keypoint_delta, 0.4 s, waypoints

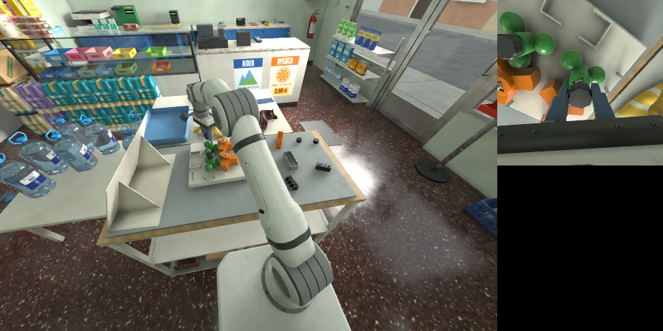R -209 526 672, 0 100 0, -75 0 66, 31. Base. Camera 678, 0 74 67, 100 0 0

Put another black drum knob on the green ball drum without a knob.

R502502500489499510510499491 B500500500
